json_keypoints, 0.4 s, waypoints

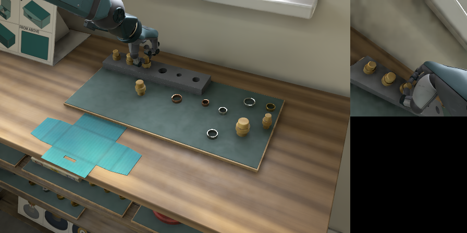R 696 22 47, 0 0 -100, 100 1 0, 5, tips 18 32 106, 18 60 108, 7 44 65. Camera 170 -525 584, 53 46 -71, 62 -79 -5
{"arm": {"points": [696.4, 21.7, 167.1, 683.9, 21.5, 47.1, 708.9, 21.8, 47.1], "thumb": [18.4, 32.1, 106.2], "index": [18.0, 60.1, 108.2], "middle": [6.7, 44.0, 65.2]}}

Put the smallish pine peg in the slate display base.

{"arm": {"points": [695.9, 21.6, 161.7, 685.0, 21.4, 41.7, 706.9, 21.6, 41.7], "thumb": [17.4, 33.1, 105.2], "index": [19.0, 55.2, 105.2], "middle": [6.7, 45.0, 64.2]}}
